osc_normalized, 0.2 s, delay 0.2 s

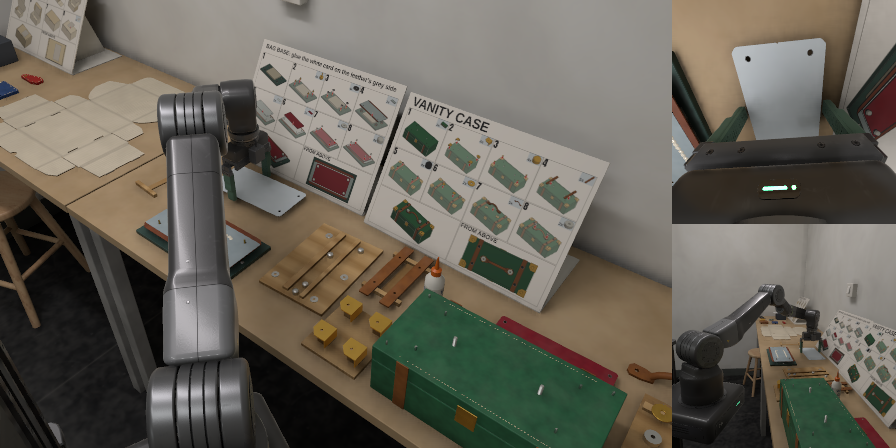R 374 672 20, 0 0 -100, 90 43 0, 110. Base. Camera 9 -428 834, 37 68 -64, 88 -48 0

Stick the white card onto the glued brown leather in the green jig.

[-0.007, -0.001, 0.035, -0.004, 0.002, 0.000, -0.73, 0.000, 0.000, 0.000]
